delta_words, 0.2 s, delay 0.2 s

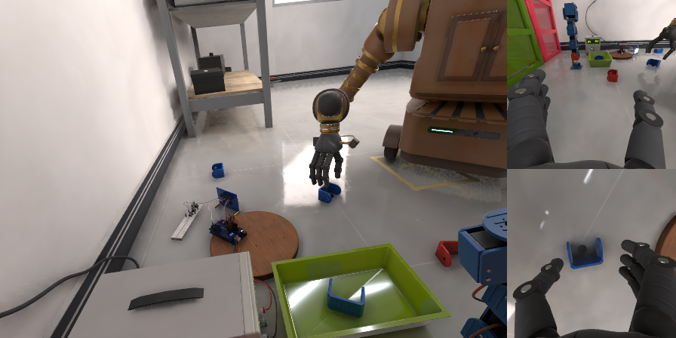R 211 411 681, -3 96 -27, -73 -21 -66, 87, tips 0 -53 145, 23 52 147, 0 52 147, -23 52 147. L 735 355 324, -99 7 -12, -12 10 99, 126, tips 0 76 145, 23 -74 147, 0 -74 147, -23 -74 147. Camera 493, -4 46 88, 100 10 0

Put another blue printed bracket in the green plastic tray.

R down 9 near 1 open 1t500500500i500500500m500500500r500500500 L right 0
